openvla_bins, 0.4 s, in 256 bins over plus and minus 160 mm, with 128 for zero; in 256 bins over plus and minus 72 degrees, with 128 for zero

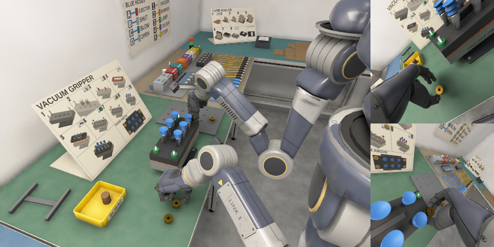R 33 -28 867, -1 82 58, -19 -57 80, 21, tips 13 27 125, 24 63 126, 7 63 125, -9 41 58, -21 39 53. L -29 215 679, -1 82 57, 92 23 -32, 37, tips 15 -21 125, 24 -73 126, 6 -73 126, -10 -40 66, -22 -39 59. Base. Camera 1411, 0 -82 -57

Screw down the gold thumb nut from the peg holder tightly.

128 128 128 128 128 128 97 129 123 128 128 135 128 128 134 128 128 127 130 128 128 131 128 128 128 128 128 128 99 128 128 128 128 128 128 128 128 128 128 128 128 128 128 128 128 128 128
